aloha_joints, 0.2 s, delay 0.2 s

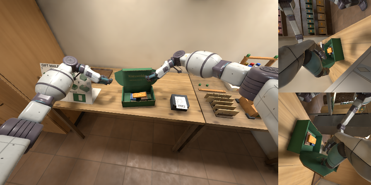R joints 99 41 -90 63 -30 69 21, 853 -162 962, 49 64 -59, -79 61 0, 30, tips 22 37 152, 30 90 154, 6 86 154. L joints 73 31 -34 64 107 -88 -143, 850 171 960, 50 -63 -59, 78 62 0, 40, tips 21 -28 153, 30 -88 155, 6 -88 154. Torso joints 488. Base. Head -6 45. Camera 193 -7 1455, 70 -7 -71, -10 -99 0
[1.272, 0.540, -0.592, 1.125, 1.859, -1.539, -2.498, 0.34, 0.021, -0.028, 0.153, 0.030, -0.088, 0.155, 0.006, -0.088, 0.154, 1.725, 0.715, -1.573, 1.099, -0.531, 1.211, 0.358, 0.25, 0.022, 0.037, 0.152, 0.030, 0.090, 0.154, 0.006, 0.086, 0.154, 0.488, 0.000, 0.000, 0.000, -0.103, 0.787]

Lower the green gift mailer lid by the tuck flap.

[1.273, 0.541, -0.592, 1.127, 1.859, -1.539, -2.496, 0.33, 0.021, -0.028, 0.153, 0.030, -0.088, 0.155, 0.006, -0.088, 0.154, 1.729, 0.718, -1.575, 1.105, -0.532, 1.206, 0.363, 0.38, 0.021, 0.022, 0.154, 0.030, 0.089, 0.155, 0.006, 0.088, 0.155, 0.487, 0.000, 0.000, 0.000, -0.104, 0.787]
